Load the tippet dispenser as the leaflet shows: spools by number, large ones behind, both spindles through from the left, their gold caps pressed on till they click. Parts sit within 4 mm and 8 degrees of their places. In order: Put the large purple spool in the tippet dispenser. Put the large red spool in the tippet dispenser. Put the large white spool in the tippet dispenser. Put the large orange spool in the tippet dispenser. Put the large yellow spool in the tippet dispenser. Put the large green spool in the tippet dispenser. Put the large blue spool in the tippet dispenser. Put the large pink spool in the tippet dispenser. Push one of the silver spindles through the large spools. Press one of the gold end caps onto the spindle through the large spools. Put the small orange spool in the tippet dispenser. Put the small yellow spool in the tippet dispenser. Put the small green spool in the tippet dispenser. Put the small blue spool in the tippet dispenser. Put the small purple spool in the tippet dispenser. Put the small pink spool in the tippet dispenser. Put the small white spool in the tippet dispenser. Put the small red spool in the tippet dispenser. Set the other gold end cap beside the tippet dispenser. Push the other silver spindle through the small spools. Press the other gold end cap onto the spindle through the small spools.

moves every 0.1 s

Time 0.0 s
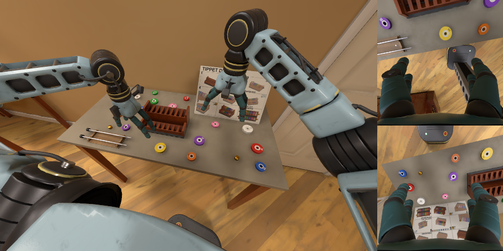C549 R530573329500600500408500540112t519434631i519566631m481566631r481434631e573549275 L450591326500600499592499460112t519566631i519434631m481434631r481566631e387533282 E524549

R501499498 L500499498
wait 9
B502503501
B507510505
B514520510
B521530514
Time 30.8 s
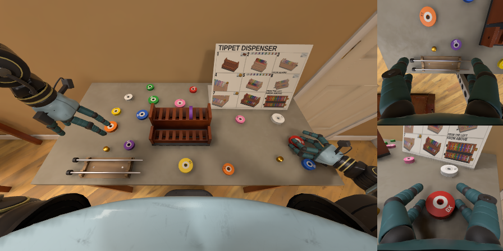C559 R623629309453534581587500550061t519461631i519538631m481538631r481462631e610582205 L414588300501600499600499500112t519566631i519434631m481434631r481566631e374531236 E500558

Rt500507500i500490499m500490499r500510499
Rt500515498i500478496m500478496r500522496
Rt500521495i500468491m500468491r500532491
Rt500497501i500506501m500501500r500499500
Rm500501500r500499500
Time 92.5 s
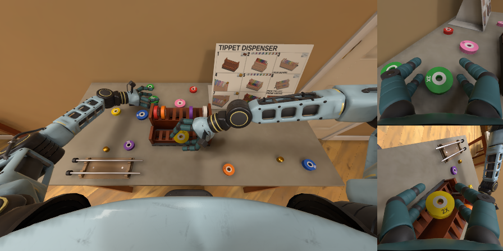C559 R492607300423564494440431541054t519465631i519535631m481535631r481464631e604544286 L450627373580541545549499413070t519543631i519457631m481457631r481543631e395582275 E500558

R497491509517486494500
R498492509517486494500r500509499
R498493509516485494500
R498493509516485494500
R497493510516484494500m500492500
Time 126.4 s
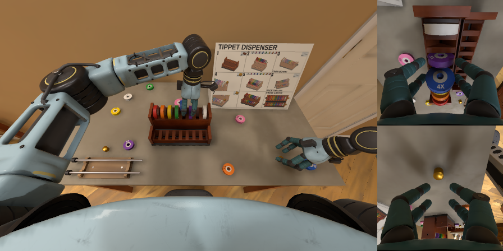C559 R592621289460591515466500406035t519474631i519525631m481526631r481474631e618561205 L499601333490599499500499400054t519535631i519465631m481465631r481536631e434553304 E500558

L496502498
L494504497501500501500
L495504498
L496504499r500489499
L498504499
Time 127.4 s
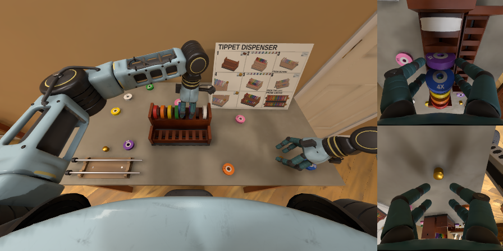C559 R592621289460591515466500406035t519474631i519525631m481526631r481474631e618561205 L497604333489599500500500400054t519535631i519465631m481464631r481535631e432554303 E500558

L499503499
hold
hold
hold
L499500499500500499500
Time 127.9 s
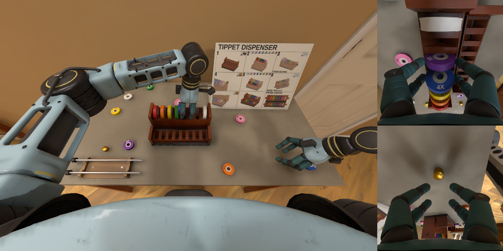C559 R592621289460591515466500406035t519474631i519525631m481526631r481474631e618561205 L497605333489599500500500400054t519535631i519465631m481464631r481535631e432555303 E500558

L499501499500500496500
L499501499500500493500
L499501499500500491500e487503498
L499501498500500490500
L500502498500500490500
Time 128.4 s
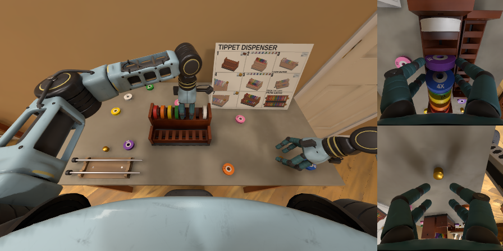C559 R592621289460591515466500406035t519474631i519525631m481526631r481474631e618561205 L497606333499600500500500400054t519535631i519465631m481464631r481535631e428556303 E500558

L499502498500500490500m500511499
L499502498500500490500
L499502498500500490500m500511500
L499503498500500490500
L499502498500500491500
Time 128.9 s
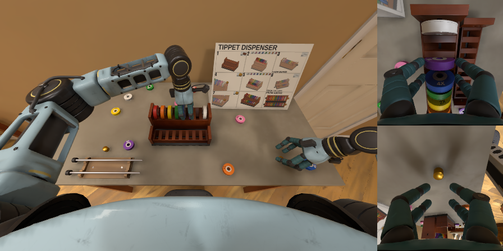C559 R592621289460591515466500406035t519474631i519525631m481526631r481474631e618561205 L498607333513599500500500400055t519535631i519464631m481465632r481535631e422559301 E500558

hold
Lm500511499r500489498
Li500502500
hold
Li500502501m500511498
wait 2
L499501498
Li500503500
hold
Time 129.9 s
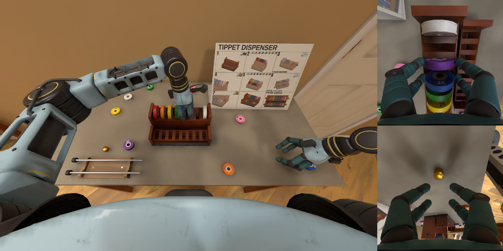C559 R592621289460591515466500406035t519474631i519525631m481526631r481474631e618561205 L498607332517599500500500400055t519535631i519464632m481465631r481535631e419560300 E500558

hold
Lt500508500i500495500m500502499r500498500
Li500493499m500501499r500499500
Li500493499m500500499r500501500
Lm500499500r500502500
Li500498500m500498500r500503500
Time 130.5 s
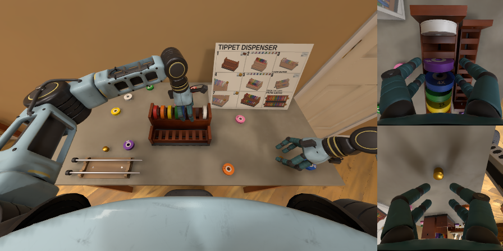C559 R592621289460591515466500406035t519474631i519525631m481526631r481474631e618561205 L498607332517599500500500400070t519543631i519457631m481463631r481537631e419560300 E500558

Lm500497500r500504500
Lm500495500r500505500
Li500501500
Lm500497500r500503500
hold
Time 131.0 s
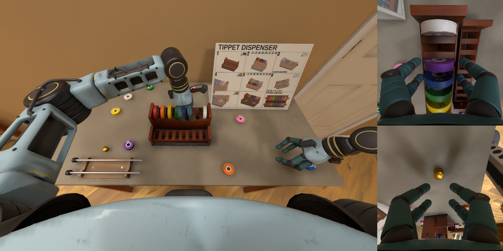C559 R592621289460591515466500406035t519474631i519525631m481526631r481474631e619561205 L498607332517599500500500400070t519543631i519457631m481458631r481542631e420560300 E500558

hold
L499495499
L499488499
L499479499
L499471500500500499500
L497463507500500494500
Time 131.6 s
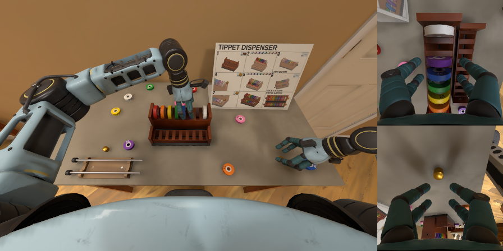C559 R592621289460591515466500406035t519474631i519525631m481526631r481474631e618561205 L498600333517598500500500400070t519543631i519457631m481458631r481543631e420558300 E500558

L495460517501499488500e490488498
L492468530502498483500
L491480538502498479500
L489495541502497478500
L488505539502497477500
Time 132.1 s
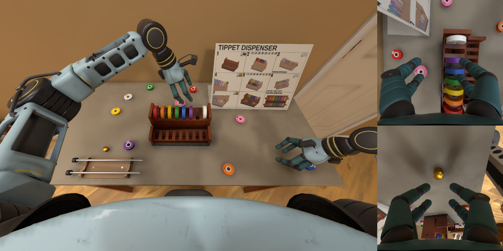C559 R592622289460591515466500406035t519474631i519525631m481526631r481474631e619561205 L496591346542591502503501400070t519543631i519457631m481458631r481543631e415558299 E500558

L488513536502497477500
L487517533502497476500
L487522529502497476500
L486526526502497477500
L486530523502497477500
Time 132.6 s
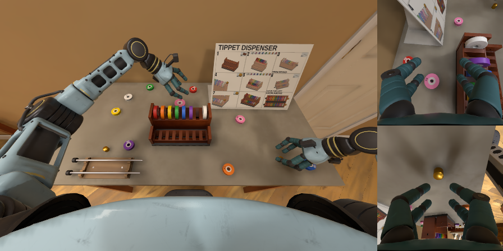C559 R592622289460591515466500406035t519474631i519525631m481526631r481474631e619561205 L492598359569572506507501400070t519543631i519457631m481458631r481543631e411569294 E500558

L486533520502497477500
L486538517502497476500
L486542515501497477500
L489547511501497478500
L492549507500497481500
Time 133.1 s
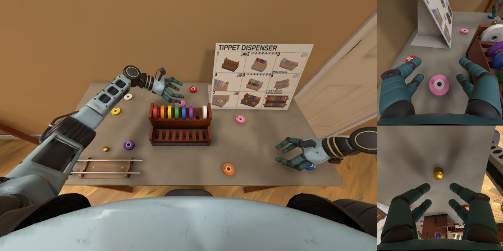C559 R592622289460591515466500406035t519474631i519525631m481526631r481474631e619561205 L487614366588546509510500401070t519543631i519457631m481458631r481543631e413582289 E500558

L495545503501498487500
L497536500
L499526499
L500517498
L500510498500500500500
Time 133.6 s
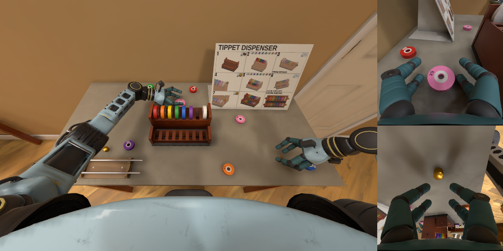C559 R592622289460591515466500406035t519474631i519525631m481526631r481474631e619561205 L486627367592538510511499401070t519543631i519457631m481458631r481543631e420589288 E500558

hold
L499501499
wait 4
L499499499
L499498500
hold
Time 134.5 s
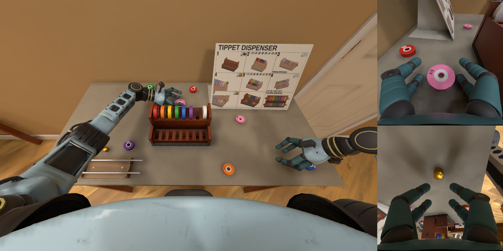C559 R592622289460591515466500406035t519474631i519525631m481526631r481474631e619561205 L486628367592538510511499401070t519543631i519457631m481458631r481543631e421589288 E500558

hold
hold
L500501497
L502502496t500499500i500501500m500501500r500499500
Lt500495500i500508500m500508500r500492500
L501501497t500497500i500503500m500502500r500498500
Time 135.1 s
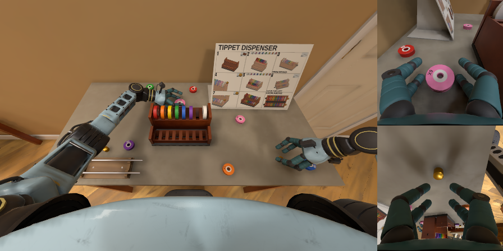C559 R592622289460591515466500406035t519474631i519525631m481526631r481474631e619561205 L487628367592538510511499401064t519540631i519460631m481461631r481539631e421589288 E500558

Lt500493500i500510500m500510500r500490500
Lt500501500i500499500m500498500r500501500
Lt500501500r500502500
Lt500501500i500497500m500497500r500503500
Li500499500m500499500r500501500
Lt500497500i500505500m500505500r500496500
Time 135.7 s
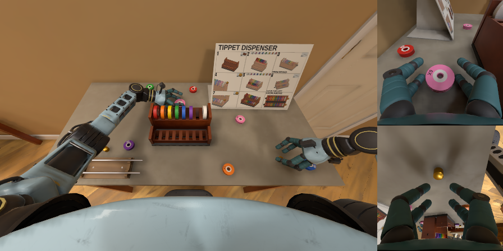C559 R592622289460591515466500406035t519474631i519525631m481526631r481474631e619561205 L487629366592538510511499401061t519539631i519461631m481461631r481539631e421589288 E500558

Lt500489499i500517498m500518498r500483498
Lt500496500i500506500m500506500r500494500
Lt500489498i500516497m500517497r500483497
Lt500503501i500494501m500500501r500499500
hold
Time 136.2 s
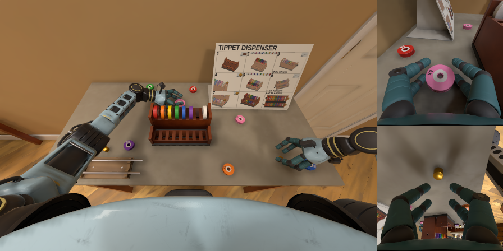C559 R592622289460591515466500406035t519474631i519525631m481526631r481474631e619561205 L487629366592538510511499401038t519529630i519475630m481465631r481535631e421589288 E500558

Lt500506501i500490501m500499500
Lm500501500r500499500
hold
hold
L499493499m500502500e495496501
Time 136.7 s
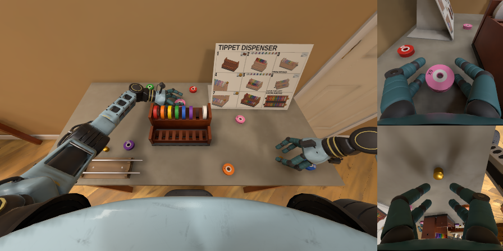C559 R592622289460591515466500406035t519474631i519525631m481526631r481474631e619561205 L487628366592538510511499401054t519535631i519465631m481463631r481536631e421589288 E500558

L499485499
L499478499m500503499
L500477498
L499483498r500498499
hold
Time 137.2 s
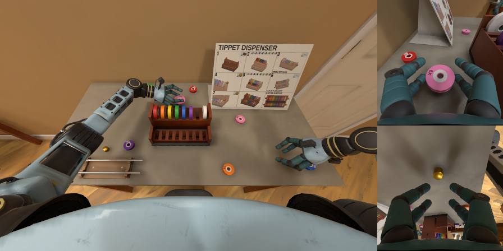C559 R592622289460591515466500406035t519474631i519525631m481526631r481474631e619561205 L487621366592538510511499401054t519535631i519465631m481464631r481536631e417588288 E500558

L499496499m500503500
Lr500497500
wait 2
L500493499504501500500
L500487499508503501500r500496500
L500482498513506504500
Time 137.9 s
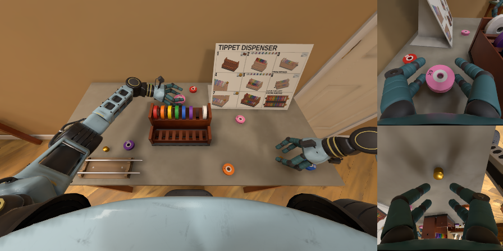C559 R592622289460591515466500406035t519474631i519525631m481526631r481474631e619561205 L487619366592538510510502401054t519535631i519465631m481464631r481536631e416587287 E500558

L500480496517508506500
L500481495519509508500
L500483494519509509500r500496500
L501484494519510509500m500504500
L502485493519511509500
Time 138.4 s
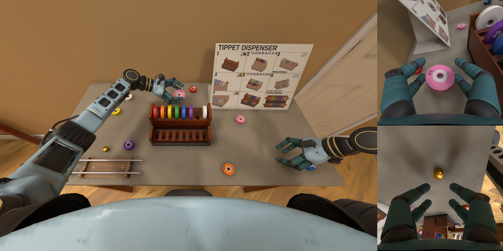C559 R592622289460591515466500406035t519474631i519525631m481526631r481474631e619561205 L488612365588546510497528404054t519535631i519465631m481464631r481536631e412585287 E500558

L503486493519511509500
L503487493518511509500e494489503
L503488493518512509500
L503488493518512509500
L503490493518513510500m500504500r500495500
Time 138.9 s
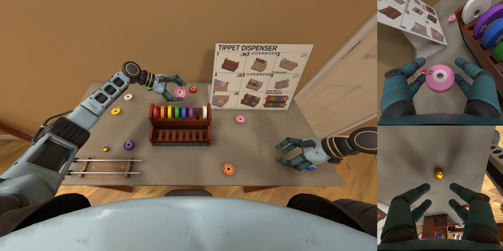C559 R592622289460591515466500406035t519474631i519525631m481526631r481474631e619561205 L489607362583554509476551417054t519535631i519465631m481465631r481536631e410581288 E500558

L503490493517513510500
L503490492517513509500
L503491492516514509500
L503490492517514509500m500505500
L503491492516515509500
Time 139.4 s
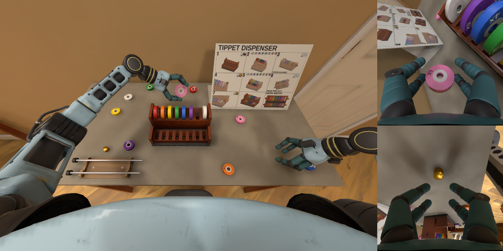C559 R592622289460591515466500406035t519474631i519525631m481526631r481474631e619561205 L491604360577563509454564438054t519535631i519465631m481464631r481535631e409578290 E500558

L503491492516515509500
L503492491515515509500
L504492491515515509500m500505499r500495499
L504493492515516509500
L504492492515516509500
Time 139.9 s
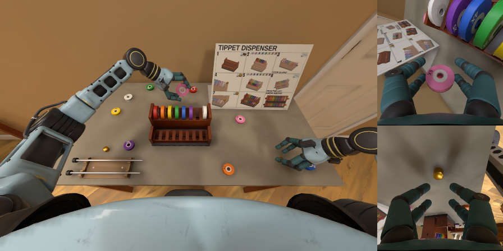C559 R592622289460591515466500406035t519474631i519525631m481526631r481474631e619561205 L492601357570571508435568466054t519535631i519465631m481465631r481535631e409575291 E500558

L504493491514517509500
L504492490514517509500
L504493490513517509500
L504493491513517509500
L504494491512518509500
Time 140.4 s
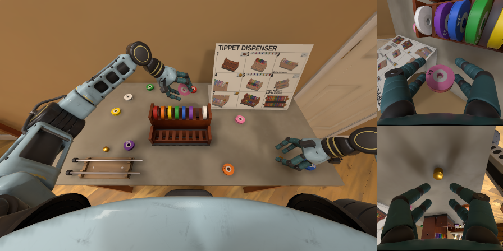C559 R592622289460591515466500406035t519474631i519525631m481526631r481474631e619561205 L494598353562578507422562497054t519535631i519465631m481465631r481536631e410572293 E500558

L504494491512518509500
L504493490512518509500r500494499
L504493490512518509500e505488506
L505493490511519509500
L505495490510519509500
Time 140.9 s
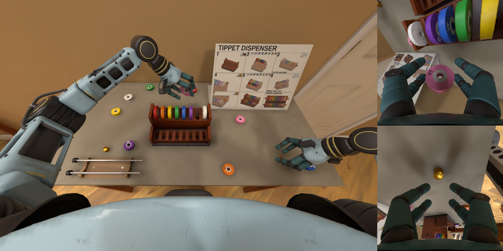C559 R592622289460591515466500406035t519474631i519525631m481526631r481474631e619561205 L496596350553585506418549528054t519535631i519465631m481465631r481535631e413568295 E500558

L505495491510519509500
L505496491510520508500
L505495490510520508500r500495500
L505496489509520508500
L505496489508520509500m500506500
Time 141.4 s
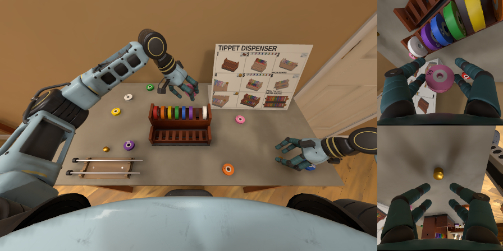C559 R592622289460591515466500406035t519474631i519525631m481526631r481474631e619561205 L498595346543590505425533557054t519535631i519465631m481465631r481535631e416565298 E500558

L505496490508520509500
L506496489507521508500r500494500
L506496489507521508500
L506497489507521508500
L507497489506521508500
